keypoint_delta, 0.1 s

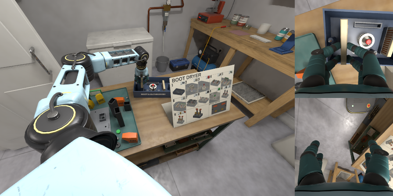R 414 290 -10, 0 100 0, -74 0 67, 112, tips 19 -66 131, 19 66 131, -19 66 131, -19 -66 131. L -40 488 601, -2 98 21, 100 1 3, 8, tips 18 12 130, 19 -12 130, -19 -12 130, -19 12 130. Base. Head 42 48. Camera 603, 0 75 67, 100 0 0

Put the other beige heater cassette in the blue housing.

R500500500501500501501501501 L499529500495500500511500501t500487494i500524487m500524487r500477488 B500500500
